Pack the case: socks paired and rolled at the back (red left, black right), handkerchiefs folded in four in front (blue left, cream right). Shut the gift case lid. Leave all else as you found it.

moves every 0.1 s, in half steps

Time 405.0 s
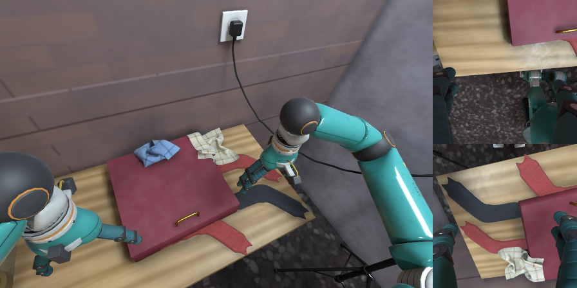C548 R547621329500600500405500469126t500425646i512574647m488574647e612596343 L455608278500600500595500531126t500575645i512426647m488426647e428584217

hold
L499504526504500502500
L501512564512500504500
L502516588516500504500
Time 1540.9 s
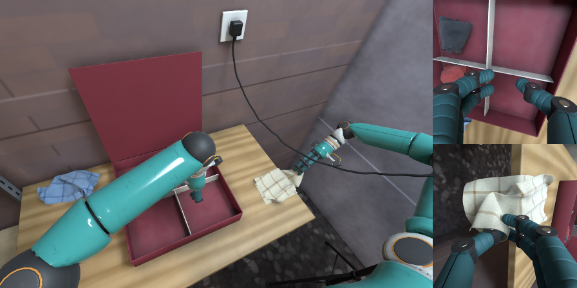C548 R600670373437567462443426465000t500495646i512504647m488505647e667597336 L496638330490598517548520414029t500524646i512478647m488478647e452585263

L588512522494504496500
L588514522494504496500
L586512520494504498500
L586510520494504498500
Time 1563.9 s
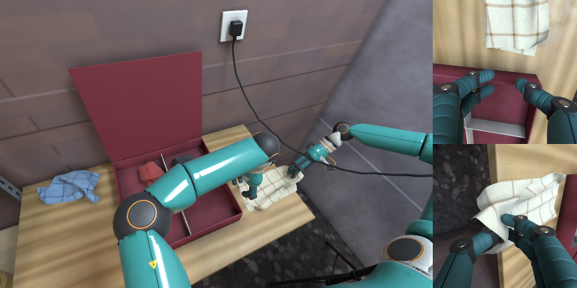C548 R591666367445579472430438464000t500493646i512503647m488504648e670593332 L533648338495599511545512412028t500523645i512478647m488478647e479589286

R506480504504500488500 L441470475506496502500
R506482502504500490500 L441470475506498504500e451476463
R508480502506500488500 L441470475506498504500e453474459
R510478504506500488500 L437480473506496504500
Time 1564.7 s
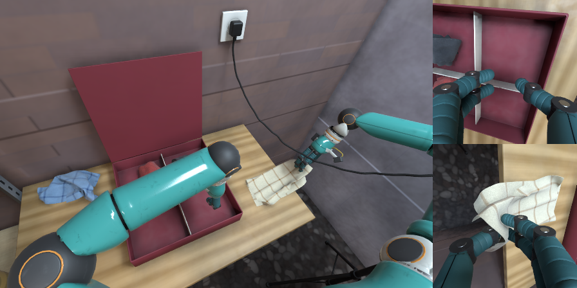C548 R595656369461590480420456459000t500494646i512503647m488504648e670588329 L504640326490598520548522415028t500523645i512478647m488478647e455584266

R508478506506500486500 L431488472504496504500e457492443
R508480504506500488500 L433492474504498504500e463492445
R508484502506500490500 L435496477504498502500e465498445
R504486502506500490500 L437500477504498502500
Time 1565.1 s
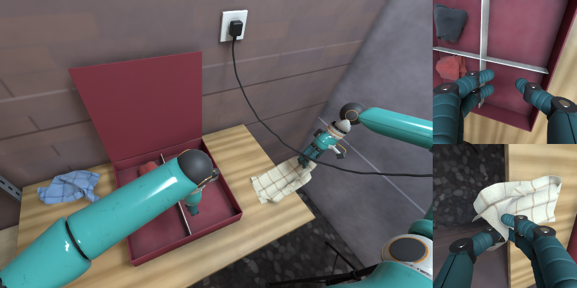C548 R597653370468593484417464457000t500494646i512503647m488504648e670587329 L491638321487597522549525417028t500523645i512478647m488478647e447583254

R504486502504500490500 L437500477504496504500
R504486502504500490500 L437500477504496504500
R504486502504500490500 L436498479504498502500
R504486500504500492500 L436496479504498502500
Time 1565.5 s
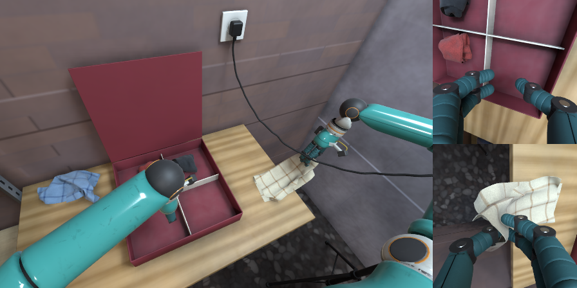C548 R598649370475596487415472456000t500494646i512503647m488504648e670587330 L475638316485596525550530419028t500523645i512478647m488478647e440584242

R504486502504500492500 L440498479
R502490502 L464500485502498502500
R500496502502500498500
hold
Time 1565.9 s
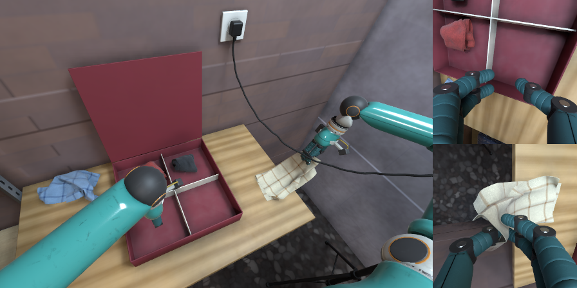C548 R599648370478597489414476455000t500494646i512503647m488504648e670588330 L469638313484595527551531420028t500523645i512478647m488478647e438585235

hold
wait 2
R500502498
R500502496
hold
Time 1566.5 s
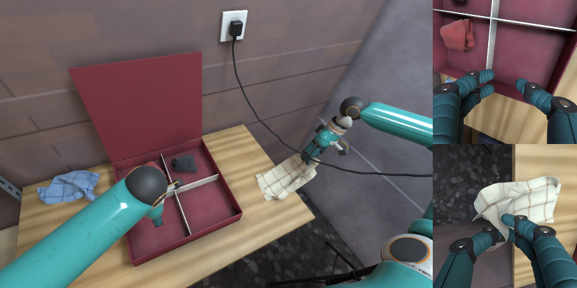C548 R598648370478597489414476455000t500494646i512503647m488504648e670587330 L469638313483595526551531420028t500523645i512478647m488478647e438585235

hold
hold
R486498494502500492500
R472494487506502484500
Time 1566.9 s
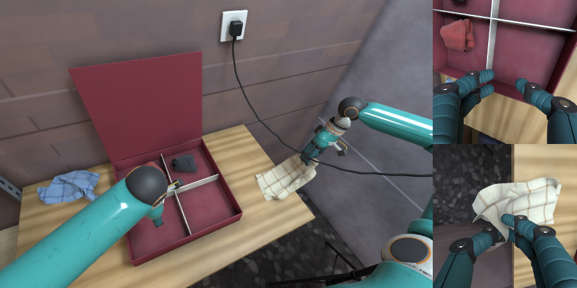C548 R597648369482598490413480455000t500494646i512503647m488504648e669589331 L469638313483595526551531420028t500523645i512478647m488478647e438585235

R466494485510502482500
R468494485510502480500
R468500487510502478500e459540543
R466504487510504478500 Le502494498
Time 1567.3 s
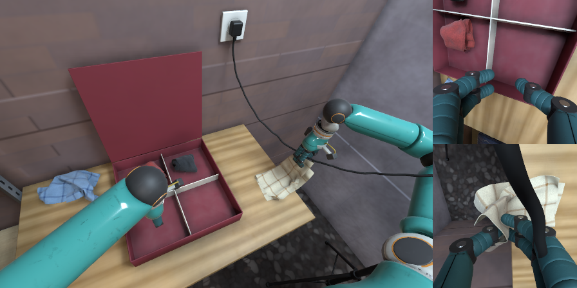C548 R591647367495600498410495456000t500494646i512503647m488504648e662598340 L469638313483595526551531420028t500523645i512478647m488478647e438585235

R466506485510504478500
R466508485510502478500 L500498500
R466512485510502478500e439524537
R466514485510502478500e435512533
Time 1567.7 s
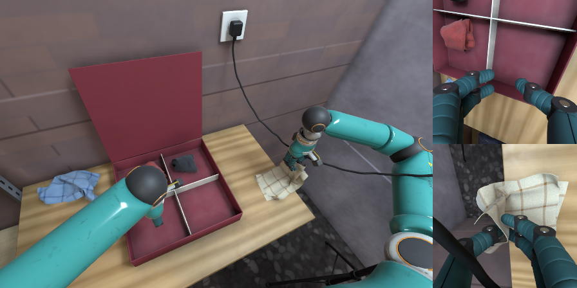C548 R583649363514599507410515459000t500494646i512503647m488504648e650605349 L469637313483595526551531420028t500523645i512478647m488478647e438584235

R466516487510502478500e435506529
R466518487508502478500e431502526
R466522487508502480500e431500522
R468524487508502482500e438498517
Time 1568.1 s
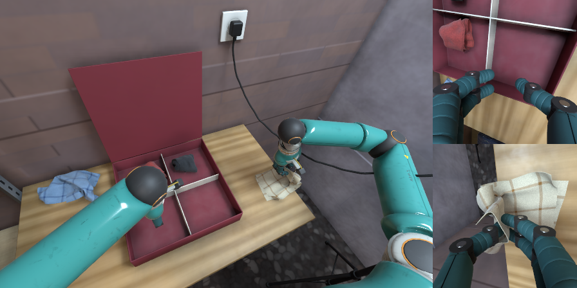C548 R577653361528595512413530461000t500494646i512503647m488504648e635606354 L469638313483595526551531420028t500523645i512478647m488478647e438585235

R470524487508502482500e440496513
R472528487508502482500e440500511 Le500502500
R476530487508502482500e442502509
R480526490506502484500e450498507
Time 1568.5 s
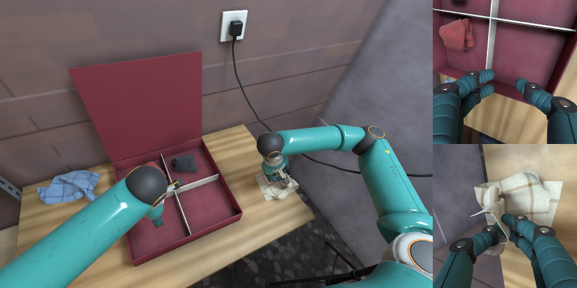C548 R571659358542589518418546465000t500494646i512503647m488504648e622606357 L469637313483595527551531420028t500523645i512478647m488478647e438584235

R480524492506502486500e450494503
R482526494504502488500e454500501
R486512498504502494500e470496499
hold
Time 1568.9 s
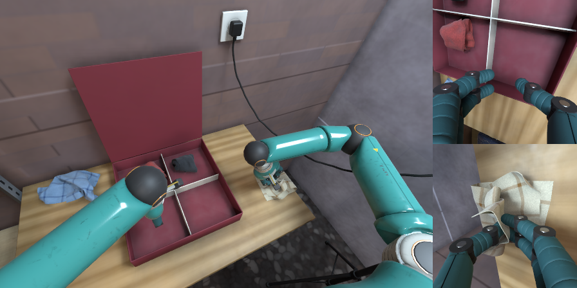C548 R568663357549585520421553468000t500494646i512503647m488505648e613605357 L469638313483595526551531420028t500523645i512478647m488478647e438584235

hold
L500498500
hold
hold
R496506498
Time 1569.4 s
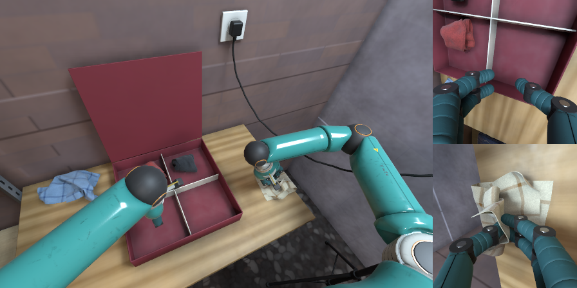C548 R568663357548585520421553468000t500494646i512503647m488505648e613605357 L469637313483595526551531420028t500523645i512478647m488478647e438584235

R490514496500500498500e482500500
R486520494e476498499
R486520494502500496500e476498499
R490516496e480500500
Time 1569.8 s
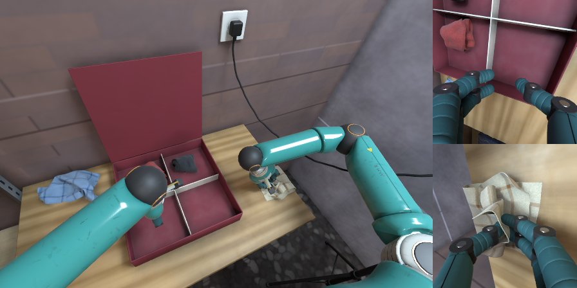C548 R565667356551584521422555469000t500494646i512503647m488505648e608605357 L469637313483595526551531420028t500523645i512478647m488478647e438584235

hold
hold
hold
hold
R502498502t500510495i500492496m500489495
